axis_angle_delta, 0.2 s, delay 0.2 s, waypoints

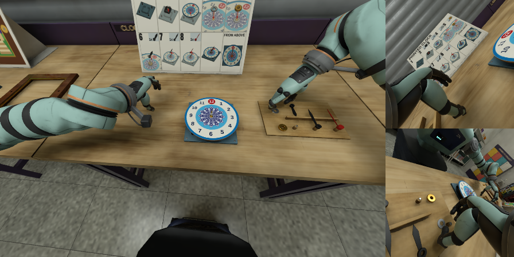R 564 -214 28, 0 -1 -100, -47 88 0, 20, tips 13 17 90, 14 61 91, 6 36 63. L 566 172 40, 40 -5 -91, -91 13 -40, 60, tips 13 -3 104, 18 -75 105, 4 -75 105. Base. Camera 271 9 330, 54 8 -84, 10 -99 -4

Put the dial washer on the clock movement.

right position: 0.2 0.0 -2.0; rotation: 0.71 -0.10 -0.70 0.6; gripper: 2.0; thumb: 0.0 0.0 0.0; index: 0.0 0.0 0.0; middle: 0.0 0.0 0.0
left position: 0.0 0.1 0.1; rotation: 0.19 0.39 -0.90 0.5; gripper: 6.0; thumb: 0.0 0.0 0.0; index: 0.1 0.0 0.0; middle: 0.0 0.1 0.0
base: 0.0 0.0 0.0
